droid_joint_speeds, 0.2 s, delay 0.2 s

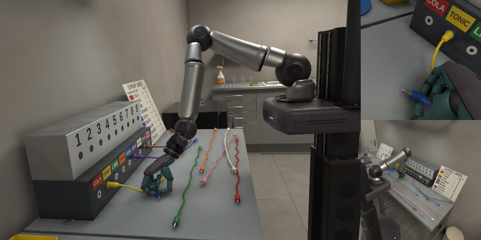R joints 13 67 31 105 11 -23 -25, 540 181 -2, -5 27 -96, 98 19 0, 6, tips 18 31 106, 18 61 108, 6 43 74, -10 40 66, -21 39 60. Torso joints 805. Base. Camera 397 965 416, 7 -97 -21, -100 -5 -7

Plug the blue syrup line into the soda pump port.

[-0.01, -0.18, 0.00, 0.08, 0.08, 0.07, 0.02, 1.00, 0.005, 0.026, -0.014, 0.003, -0.022, -0.018, 0.000, 0.000, -0.006, 0.000, 0.000, 0.000, -0.001, 0.000, -0.005, 0.000, 0.000, 0.000, 0.00]
